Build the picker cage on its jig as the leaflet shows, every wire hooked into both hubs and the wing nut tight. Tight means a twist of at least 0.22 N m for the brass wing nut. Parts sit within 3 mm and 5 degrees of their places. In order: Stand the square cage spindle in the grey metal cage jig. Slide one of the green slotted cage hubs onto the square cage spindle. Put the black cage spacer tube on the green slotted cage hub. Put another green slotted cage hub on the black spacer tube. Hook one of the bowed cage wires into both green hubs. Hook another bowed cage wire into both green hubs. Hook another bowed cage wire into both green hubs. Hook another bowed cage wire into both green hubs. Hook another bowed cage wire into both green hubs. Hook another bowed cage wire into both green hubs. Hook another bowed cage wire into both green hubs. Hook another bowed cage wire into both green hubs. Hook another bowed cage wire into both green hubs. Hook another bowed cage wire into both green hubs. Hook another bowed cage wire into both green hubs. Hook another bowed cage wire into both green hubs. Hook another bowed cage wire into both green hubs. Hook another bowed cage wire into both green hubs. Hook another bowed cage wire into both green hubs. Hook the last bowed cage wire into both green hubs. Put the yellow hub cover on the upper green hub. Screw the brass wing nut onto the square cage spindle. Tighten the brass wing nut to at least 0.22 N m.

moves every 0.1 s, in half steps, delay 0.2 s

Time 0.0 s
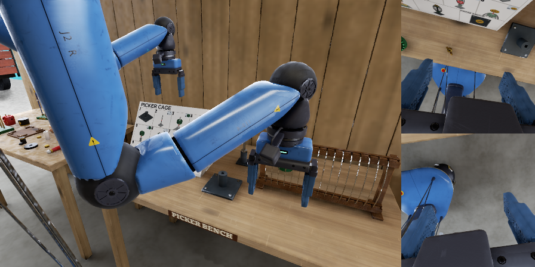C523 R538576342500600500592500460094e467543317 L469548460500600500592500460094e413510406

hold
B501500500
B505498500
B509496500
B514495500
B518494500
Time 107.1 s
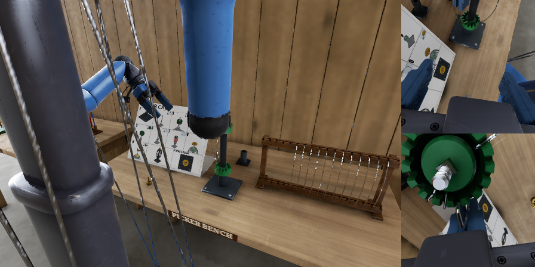C523 R507582445500600500425500434005e504540367 L464563451564574479469500405094e400539391

hold
R502502501
R504506501
R503508503
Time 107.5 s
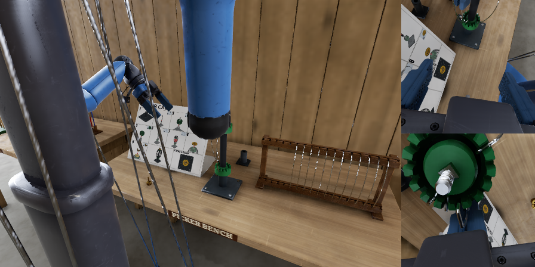C523 R508582445500600500425500434005e504540367 L464563451564574479469500405094e400539391

R501510503
R500510500
R500508500
R500508500
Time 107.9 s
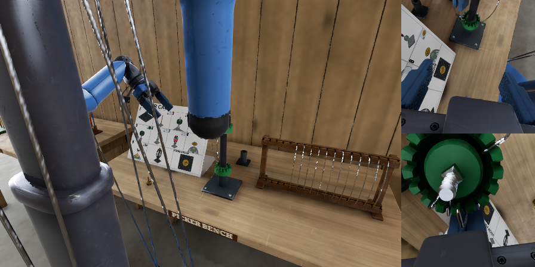C523 R508584446500600500425500434005e504540367 L464563451564574479469500405094e400539391

R500508500
R501510498
R501508498
R500506500
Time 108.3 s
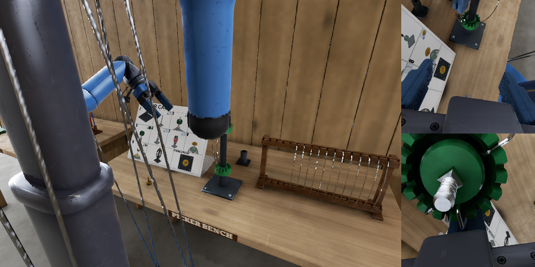C523 R508586446500600500425500434005e504540367 L464563451564574479469500405094e400539391

R500506500
R500506500
R500506500
hold
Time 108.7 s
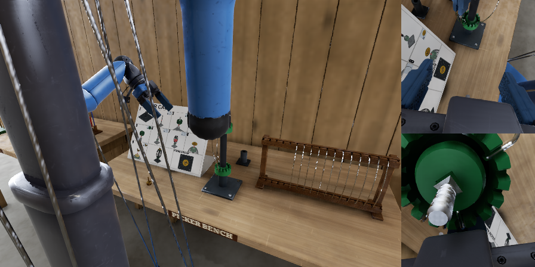C523 R508588445500600500425500434005e504540366 L464563451564574479469500405094e400539391

hold
R500504500500500500515
R500504500500500500504
hold
hold
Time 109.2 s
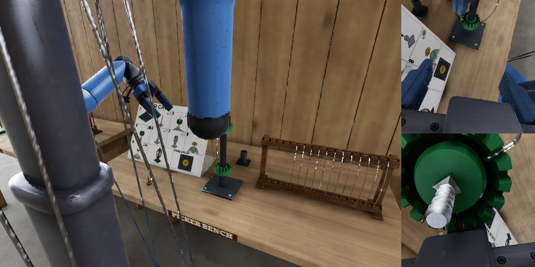C523 R508588446500600500425500434005e504540367 L464563451564574479469500405094e400539391

hold
hold
R497496503
R489492511
